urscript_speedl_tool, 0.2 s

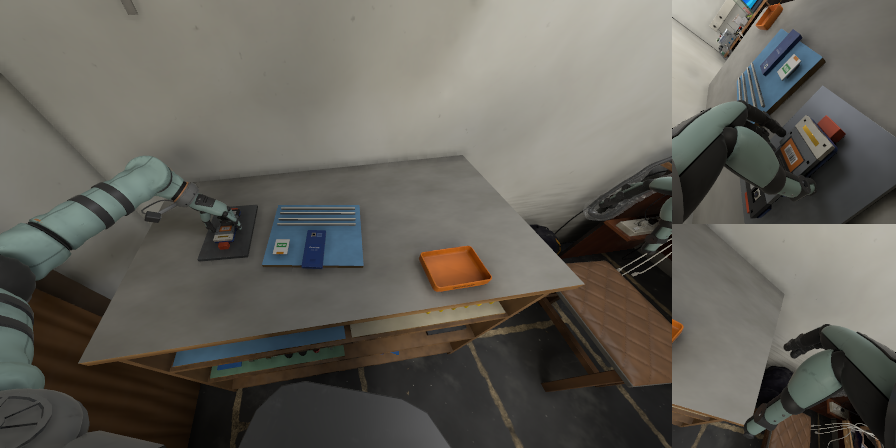R 482 291 247, 0 100 0, 15 0 99, 81, tips 13 -10 103, 18 89 104, 3 90 105. L -317 474 405, 1 100 0, -100 1 -9, 39, tips 13 -3 105, 13 -75 105, 6 -36 62. Base. Head 8 41. Camera 509, -1 75 66, 100 2 0

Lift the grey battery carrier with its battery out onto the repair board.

speedl(in_tool([0.000, 0.000, 0.000, 0.00, 0.00, 0.00]), a=5) # right
rq_move(0) # right
set_thumb([0.000, 0.000, 0.000]) # right
set_index([0.000, 0.000, 0.000]) # right
set_middle([0.000, 0.000, 0.000]) # right
speedl(in_tool([0.000, 0.000, 0.000, 0.00, 0.00, 0.00]), a=5) # left
rq_move(150) # left
set_thumb([0.000, -0.010, 0.000]) # left
set_index([0.000, 0.015, 0.000]) # left
set_middle([0.000, 0.000, 0.000]) # left
set_base([0.000, 0.000, 0.00])
set_head([0.00, 0.00])
